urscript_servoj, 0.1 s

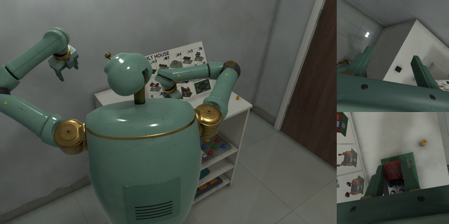R joints 122 41 -100 127 -145 131 107, 485 -220 104, 22 -37 -90, -94 -34 -9, 31. L joints 137 58 -75 116 147 -132 150, 507 268 319, 43 0 -90, 61 -74 29, 73. Torso joints 145. Base. Camera -614 73 926, 77 -17 -61, -21 -98 2
servoj([2.1312, 0.7185, -1.7428, 2.2231, -2.5378, 2.2823, 1.8750]) # right
rq_move(184) # right
servoj([2.3911, 1.0139, -1.3106, 2.0275, 2.5637, -2.3036, 2.6191]) # left
rq_move(86) # left
set_torso([0.145])
set_base([0.000, 0.000, 0.0000])

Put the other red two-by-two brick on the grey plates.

servoj([2.1747, 0.6434, -1.8261, 2.1719, -2.5104, 2.2966, 1.8642]) # right
rq_move(207) # right
servoj([2.3893, 1.0130, -1.3103, 2.0267, 2.5622, -2.3027, 2.6182]) # left
set_base([0.000, 0.000, 0.0002])
